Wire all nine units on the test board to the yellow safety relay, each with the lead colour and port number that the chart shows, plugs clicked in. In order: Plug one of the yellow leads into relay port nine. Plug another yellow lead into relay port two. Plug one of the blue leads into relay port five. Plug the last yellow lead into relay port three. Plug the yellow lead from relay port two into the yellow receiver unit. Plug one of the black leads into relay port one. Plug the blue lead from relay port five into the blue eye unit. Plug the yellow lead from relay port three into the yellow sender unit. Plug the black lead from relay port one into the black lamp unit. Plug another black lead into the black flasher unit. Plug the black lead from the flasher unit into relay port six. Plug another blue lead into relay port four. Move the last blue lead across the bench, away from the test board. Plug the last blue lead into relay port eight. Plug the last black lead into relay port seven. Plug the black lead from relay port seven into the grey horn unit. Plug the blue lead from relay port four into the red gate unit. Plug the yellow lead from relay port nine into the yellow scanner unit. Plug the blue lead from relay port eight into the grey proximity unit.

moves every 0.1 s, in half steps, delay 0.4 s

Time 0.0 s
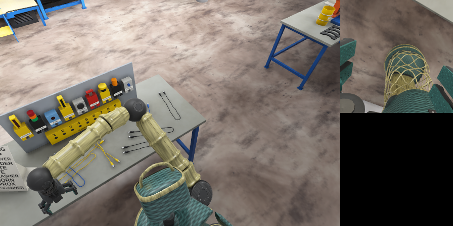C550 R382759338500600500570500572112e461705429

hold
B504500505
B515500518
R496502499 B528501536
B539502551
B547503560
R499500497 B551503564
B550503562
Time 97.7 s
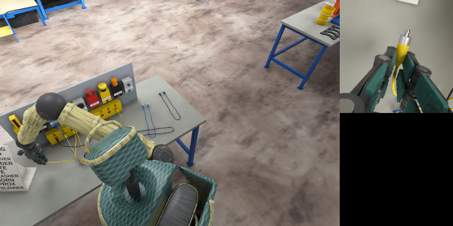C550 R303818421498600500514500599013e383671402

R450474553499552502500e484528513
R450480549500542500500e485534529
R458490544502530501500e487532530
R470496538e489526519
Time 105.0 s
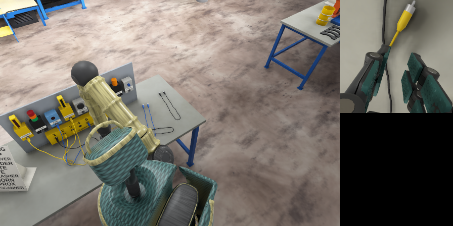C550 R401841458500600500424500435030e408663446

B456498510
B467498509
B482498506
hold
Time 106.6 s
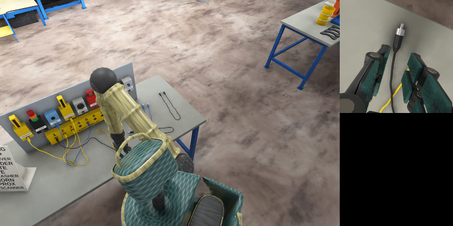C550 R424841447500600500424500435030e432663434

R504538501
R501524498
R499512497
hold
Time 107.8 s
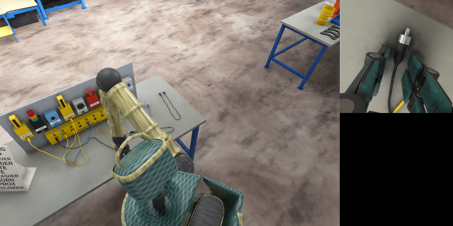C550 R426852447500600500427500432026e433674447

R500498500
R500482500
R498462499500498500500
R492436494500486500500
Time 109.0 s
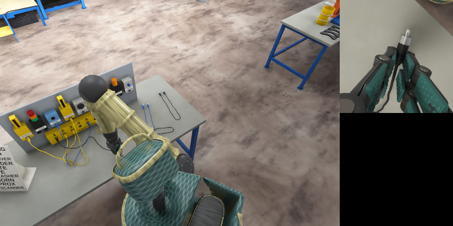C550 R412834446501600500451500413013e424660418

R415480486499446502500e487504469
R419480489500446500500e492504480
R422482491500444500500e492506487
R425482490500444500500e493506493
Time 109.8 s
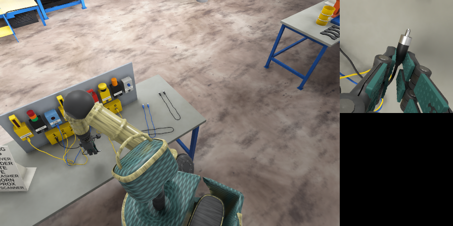C550 R375824441502600500529500404013e415662398

R433480491502444501500
R432480493502444501500
R432482493500444500500
R435482497500444500500
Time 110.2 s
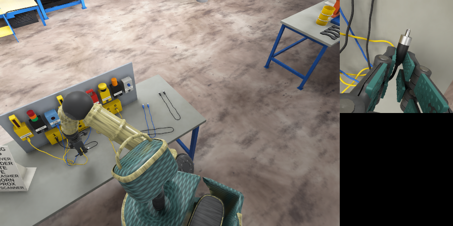C550 R360820439502600501565500424013e414663398

R435482500500444500500
R432478500499444502500
R432478500502446501500
R431480502502448501500
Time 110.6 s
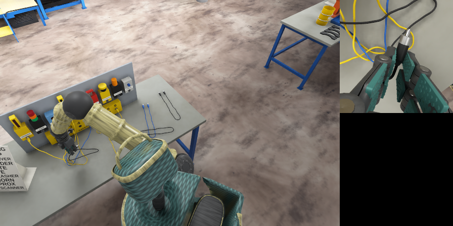C550 R347817438501600502588500453013e413666400

R429480505500448500500e492530538
R427480511499448502500
R426482520501450503500
R427486533501454503500
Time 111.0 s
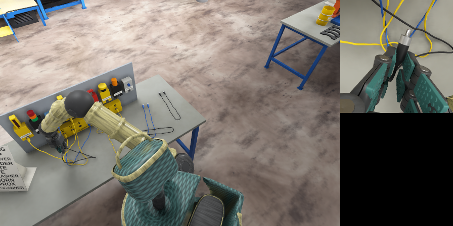C550 R331812438500600503600500498013e411669405

R430488547502456501500
R444492559500464500500
R460498563499472502500
R472500549501482503500
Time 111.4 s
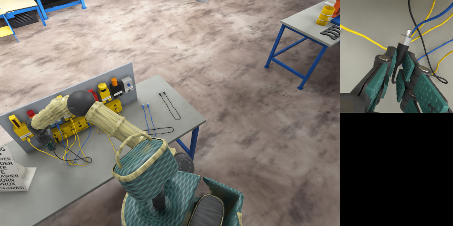C550 R315808442499600503593500536012e409677413

R479498532
R487498513
hold
hold
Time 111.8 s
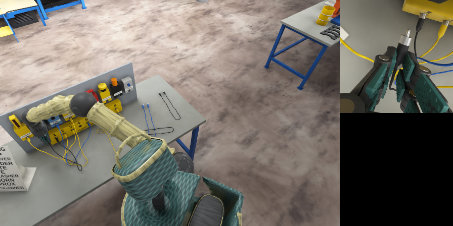C550 R304807454499600502582500558012e406689422

hold
R501498498
hold
R499498497
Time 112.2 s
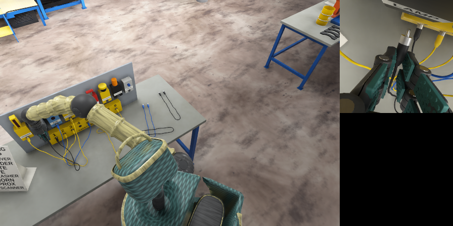C550 R302807457498600503581500559012e405693424

hold
hold
R501500498
hold
R499498502
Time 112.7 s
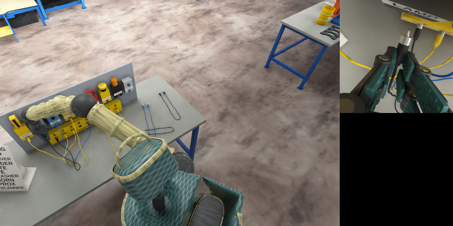C550 R302806457498600503581500559012e405693424

R492498509
R483500518
R481502521502500501500
R483500518505500503500
R488498514506500506500
R488494514506500506500
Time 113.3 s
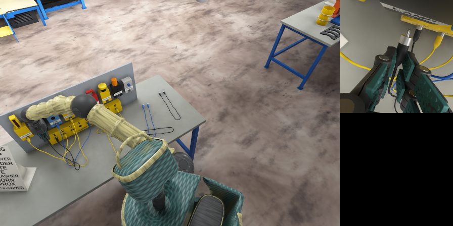C550 R301806458498600503581500559012e405694424

hold
hold
R498494503503500502500
R500494500
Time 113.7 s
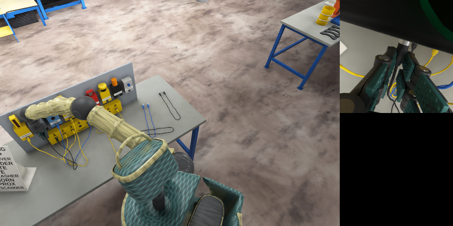C550 R298807461497600504581500559012e403698425

hold
hold
R500494500502500501517
hold
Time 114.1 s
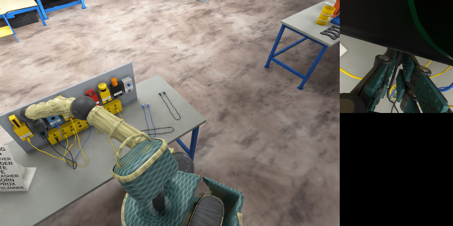C550 R297807462496600505581500559012e403698425

hold
hold
hold
hold
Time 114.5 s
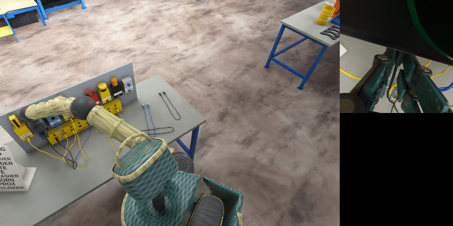C550 R297807462496600505581500559015e403698425

hold
R511490488
R522480471
R540470447500496500500
R559470426500490500500e538412480
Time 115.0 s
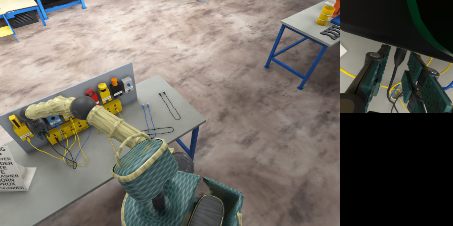C550 R297806462495600506581500559030e403697424

R574482415500484500500
R587498417498480499500
R603512447498478496500
R617518484498476496500
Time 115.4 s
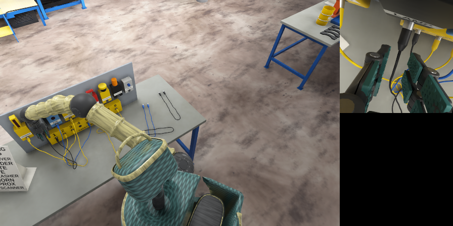C550 R302803456495600506580500560030e406688422

R621524521497474498500
R618528543497474498500
R613530554498472496500e564484577
R609528557498472496500
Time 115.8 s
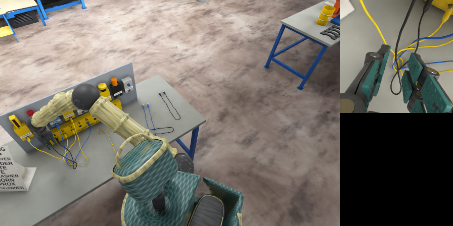C550 R320802440494600506571500570030e416670418

R608526558498472496500
R607526560499470497500
R606526561499470497500
R603526562501470496500
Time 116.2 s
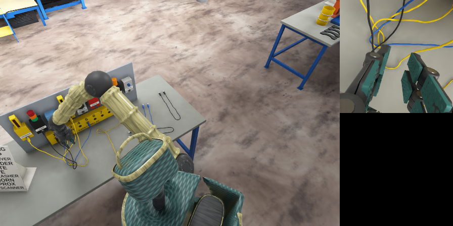C550 R345808448494600503556500583030e430662430

R603528562501470496500e570510569
R602528564499472497500
R605526563499472497500
R607526563499472497500
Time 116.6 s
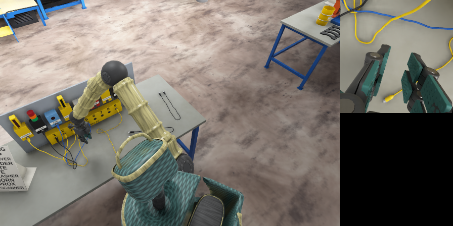C550 R368813460495600501536501593030e444661445

R604526560499472497500
R604526560502474497500
R603528562502476497500e578518545
R604528560502476497500
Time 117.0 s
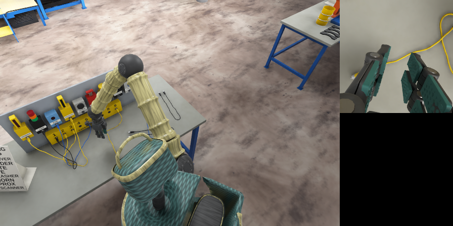C550 R391819474497600500515501599030e461663460

R606530561501478498500
R600532560501480498500
R581542548499484497500
R557546534501488498500
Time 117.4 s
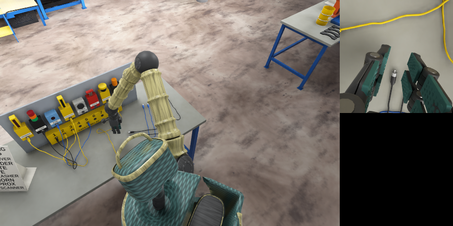C550 R413825487498600500495500600030e478667471

R528544519e500528517
R508532506e486522510
R501516498501500498500e485510504
Re490502501
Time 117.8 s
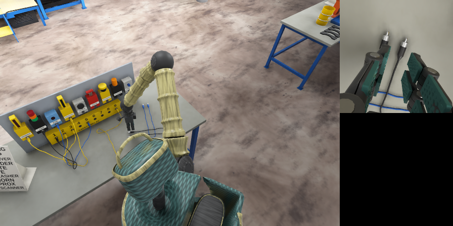C550 R433832498499600499481500598030e495673479

hold
hold
R497514501500504500500
R497528501500506500500
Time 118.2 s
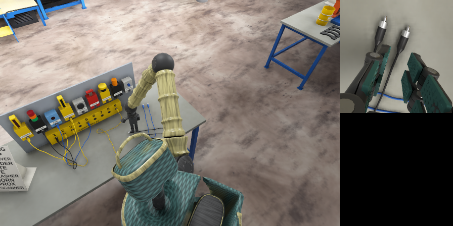C550 R438840502500600499478500597030e495678482

R497542501500508500500
R494546501500508500500
R496538499
R498524499502502501500
